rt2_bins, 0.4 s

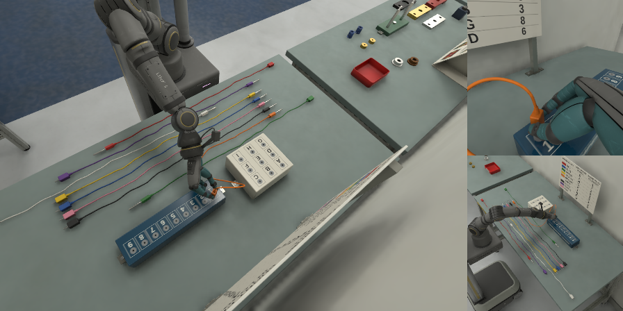R 613 -173 81, 64 32 -70, 45 -89 1, 5, tips 13 27 105, 13 51 106, 5 38 52. Base. Camera 802 -329 747, -33 37 -87, 62 78 10

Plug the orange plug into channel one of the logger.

0 127 129 124 128 128 128 255 128 133 126 129 124 126 128 128 128 128 128 128
